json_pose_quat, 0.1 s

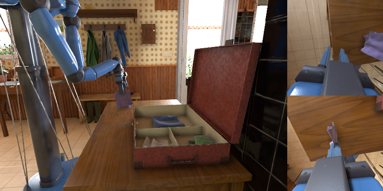R 405 131 128, 12 0 -99, -1 -100 0, 3. L 421 346 135, 30 -19 -94, -26 -96 11, 31. Base. Camera 505 -1019 388, 5 97 -24, 100 -6 -2
{"right": {"position": [0.405, 0.131, 0.128], "rotation": [0.001, 0.998, -0.004, 0.061], "gripper": 0.003}, "left": {"position": [0.421, 0.346, 0.135], "rotation": [0.076, 0.976, -0.120, 0.163], "gripper": 0.031}, "base": [0.000, 0.000, 0.000]}

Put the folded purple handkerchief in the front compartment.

{"right": {"position": [0.414, 0.121, 0.140], "rotation": [0.002, 0.997, -0.003, 0.078], "gripper": 0.000}, "left": {"position": [0.421, 0.345, 0.135]}}
